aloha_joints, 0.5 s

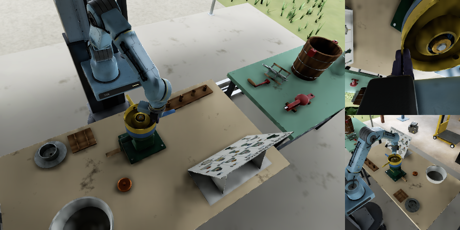R joints 4 33 16 94 -29 65 43, 589 62 240, 0 -1 -100, -70 -71 1, 2. Torso joints 456. Base. Camera 1032 -191 973, -48 36 -80, 50 86 9
[0.076, 0.574, 0.287, 1.637, -0.502, 1.127, 0.757, 0.03, 0.456, 0.000, 0.000, 0.000]

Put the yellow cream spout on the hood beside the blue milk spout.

[0.076, 0.572, 0.287, 1.635, -0.503, 1.132, 0.754, 0.24, 0.456, 0.000, 0.000, 0.000]
